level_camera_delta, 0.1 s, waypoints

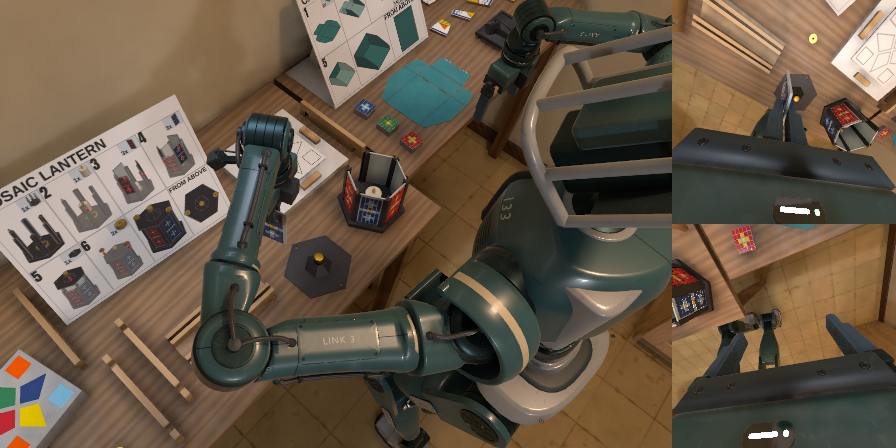R 399 806 803, 0 100 0, 74 0 67, 110. L -66 776 479, -2 100 0, 38 0 92, 5. Base. Camera 1039, 5 86 51, 100 -6 0

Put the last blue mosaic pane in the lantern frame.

R500500500 L510500520501517501496 B500500500
